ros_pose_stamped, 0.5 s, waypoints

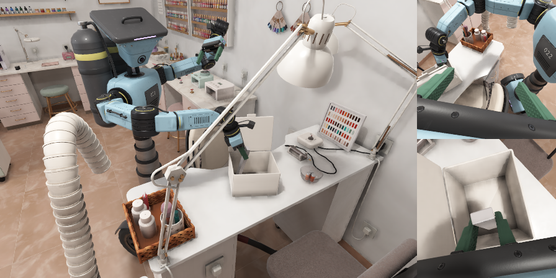R 627 -190 173, 42 14 -90, 31 -95 0, 30. L 374 112 486, -14 -77 -62, -89 37 -27, 110. Camera 726 -1034 773, -25 81 -53, 96 28 -2
right_pose: {position: {x: 0.6273, y: -0.1899, z: 0.1726}, orientation: {x: -0.962, y: -0.150, z: -0.225, w: 0.036}}
right_gripper: {position: 0.0303}
left_pose: {position: {x: 0.3736, y: 0.1122, z: 0.4861}, orientation: {x: 0.450, y: -0.780, z: 0.333, w: 0.280}}
left_gripper: {position: 0.1100}

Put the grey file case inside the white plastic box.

right_pose: {position: {x: 0.6837, y: -0.1691, z: 0.0878}, orientation: {x: -0.969, y: -0.153, z: -0.192, w: 0.030}}
right_gripper: {position: 0.0244}
left_pose: {position: {x: 0.3733, y: 0.1122, z: 0.4855}, orientation: {x: 0.450, y: -0.780, z: 0.333, w: 0.280}}
